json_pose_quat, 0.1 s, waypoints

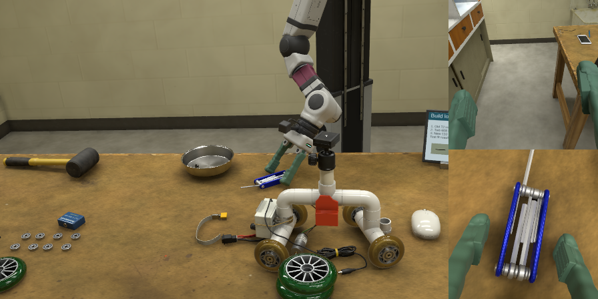R 170 -522 21, -11 -64 -76, -98 18 0, 66. L 436 475 348, 71 -68 -21, -64 -74 21, 100. Camera 1127 -1280 669, -77 48 -42, 56 82 -9
{"right": {"position": [0.170, -0.522, 0.021], "rotation": [0.262, 0.603, -0.720, 0.222], "gripper": 0.066}, "left": {"position": [0.436, 0.475, 0.348], "rotation": [0.294, 0.750, -0.212, 0.553], "gripper": 0.100}}

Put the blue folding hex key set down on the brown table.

{"right": {"position": [0.172, -0.512, 0.061], "rotation": [0.261, 0.600, -0.724, 0.218]}, "left": {"position": [0.436, 0.475, 0.347]}}
